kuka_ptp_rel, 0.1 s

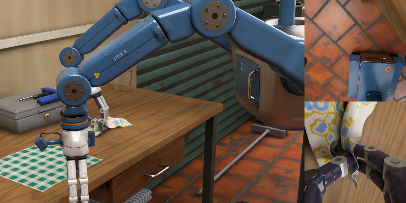R joints 122 18 71 0 -72 -163, 544 -308 32, -35 24 -91, -79 45 42, 0, tips 0 -8 146, 12 3 148, -12 4 147. L joints 125 0 66 0 -57 90, 660 225 70, 0 0 -100, 0 -100 0, 126, tips 0 75 145, 12 -74 147, -12 -74 147. Torso joints 616. Camera 717 1200 567, -21 -93 -29, -98 22 1

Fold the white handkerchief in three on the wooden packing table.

; hold
